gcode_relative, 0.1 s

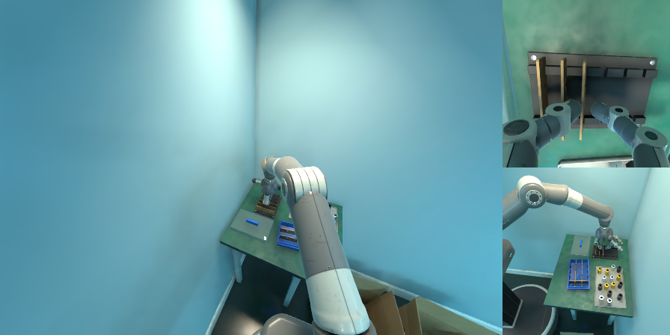R 701 301 857, 8 -1 -100, 99 -8 8, 10, tips 0 -18 176, 30 125 157, 0 16 178, -30 122 159. Base. Camera 22 185 1637, 75 25 -62, 32 -95 0

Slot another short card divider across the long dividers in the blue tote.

G91 G1 X0.1 Y-0.3 Z-2.2 A0.0 B0.0 C0.0 S10.8
